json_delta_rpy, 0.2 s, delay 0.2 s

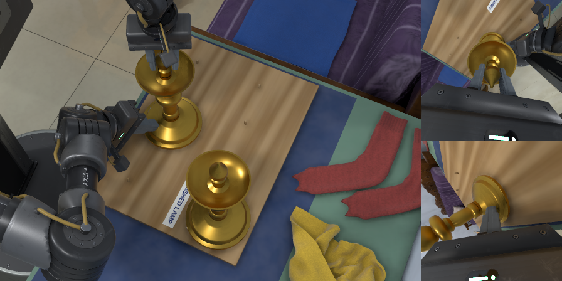R 403 68 828, 47 55 -69, -44 -53 -72, 0. L 436 106 1031, 0 0 -100, -95 -31 0, 31. Camera 710 -479 1983, -13 42 -90, 96 28 -1

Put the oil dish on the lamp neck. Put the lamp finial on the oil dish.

{"left": {"position": {"x": 0.5, "y": 0.2, "z": -0.1}, "rotation": {"roll": 0.0, "pitch": 0.0, "yaw": -16.6}, "grip": 0.00}}
